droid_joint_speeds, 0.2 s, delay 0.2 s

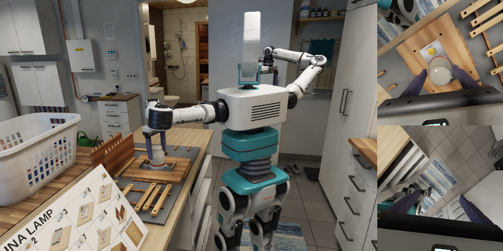R joints -7 122 33 104 -53 102 -150, 350 -369 319, 0 0 -100, 0 -100 0, 128. L joints 71 121 -71 135 -81 85 44, 209 457 105, 0 0 -100, -49 87 0, 87. Torso joints 409. Base. Camera -895 761 647, 86 -38 -33, -42 -91 -3

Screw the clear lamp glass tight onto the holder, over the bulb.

[0.00, 0.00, 0.00, 0.00, 0.00, 0.00, 0.00, 0.00, 0.00, 0.00, 0.00, 0.00, 0.00, 0.00, 0.03, 0.43, 0.000, 0.000, 0.000, 0.00]
